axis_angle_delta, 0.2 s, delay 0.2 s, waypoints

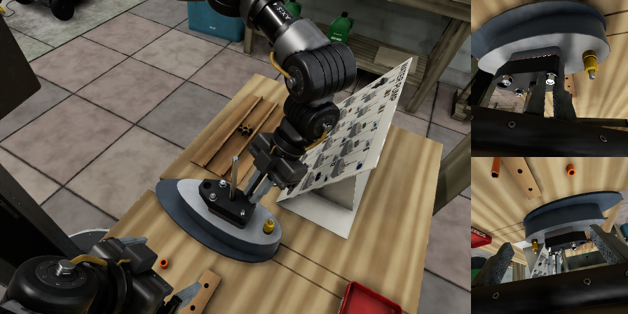R 466 -7 992, 17 56 -81, -96 29 0, 110. L 551 200 949, -29 -37 -88, 79 -61 -1, 12. Base. Camera 602 -128 1468, -18 61 -77, 94 34 5

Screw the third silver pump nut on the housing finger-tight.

right position: 0.0 0.0 0.1; rotation: -0.46 -0.72 0.51 0.1
left rotation: -0.02 -0.02 -1.00 18.9; gripper: 0.0
base: 0.0 0.0 0.0
